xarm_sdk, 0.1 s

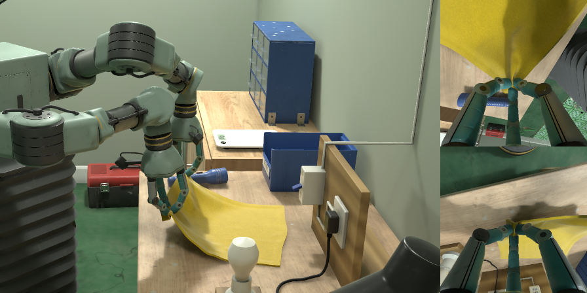R 436 193 896, 8 13 -99, -7 99 12, 4, tips 0 -10 146, 8 5 146, -9 5 146. L 311 381 896, 1 0 -100, 6 -100 0, 3, tips 0 7 147, 8 -7 146, -9 -6 145. Camera 1417 -872 1554, -59 74 -33, 77 63 4
right.set_servo_cartesian([436.3, 192.9, 896.2, 172.9, 5.2, -176.9])
right.set_gripper_position(22)
right.move_thumb(0.0, -9.5, 145.8)
right.move_index(7.9, 5.4, 146.3)
right.move_middle(-8.9, 5.5, 146.3)
left.set_servo_cartesian([311.1, 380.9, 896.3, -179.9, -0.3, 3.6])
left.set_gripper_position(21)
left.move_thumb(0.0, 7.4, 146.9)
left.move_index(7.9, -7.3, 146.3)
left.move_middle(-8.9, -6.4, 145.3)

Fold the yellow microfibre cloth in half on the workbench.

right.set_servo_cartesian([435.3, 192.0, 926.4, 169.2, 7.5, -177.1])
right.set_gripper_position(180)
right.move_thumb(0.0, 16.6, 128.6)
right.move_index(-23.2, -13.4, 118.0)
right.move_middle(22.3, -13.4, 117.9)
left.set_servo_cartesian([308.9, 380.7, 926.5, -180.0, -0.1, 3.6])
left.set_gripper_position(190)
left.move_thumb(0.0, -20.6, 127.1)
left.move_index(-22.3, 12.9, 118.8)
left.move_middle(21.9, 12.7, 119.2)
